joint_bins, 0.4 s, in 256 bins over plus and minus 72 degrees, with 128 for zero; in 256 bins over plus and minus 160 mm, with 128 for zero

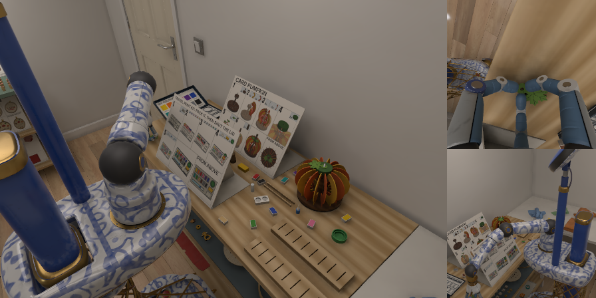R joints -52 75 31 56 -36 57 83, 310 557 7, 0 0 -100, 100 0 0, 14, tips 0 -14 132, 14 7 133, -14 7 132. Torso joints 589. Base. Camera -58 -645 821, 45 66 -60, 80 -60 -6

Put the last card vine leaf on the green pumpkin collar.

130 126 132 129 125 131 130 0 128 128 128 128 128 128 128 128 128 130 128 128 128
